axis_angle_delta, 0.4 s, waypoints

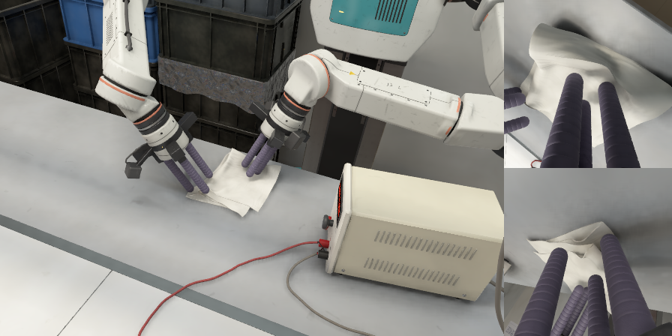R 588 -220 28, -16 51 -84, 25 -81 -54, 40. L 488 -145 23, 25 -37 -90, -61 66 -44, 20. Camera 1152 67 569, -75 -24 -62, -36 93 8

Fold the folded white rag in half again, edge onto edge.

right position: 0.0 -0.1 0.3; rotation: -0.77 0.55 -0.32 0.3; gripper: 4.1
left position: -0.1 0.0 -0.2; rotation: 0.55 0.78 -0.30 0.3; gripper: 2.1
